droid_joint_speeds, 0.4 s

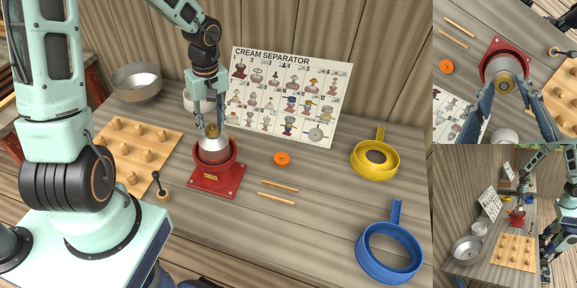R joints -17 23 -30 124 18 38 107, 414 -61 234, -1 0 -100, -74 68 0, 45. Torso joints 408. Base. Camera -133 -340 815, 61 30 -73, 37 -92 -7

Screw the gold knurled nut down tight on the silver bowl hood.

[0.37, -0.07, 0.45, 0.01, -0.32, -0.06, -1.74, 0.67, 0.000, 0.000, 0.000, 0.000]
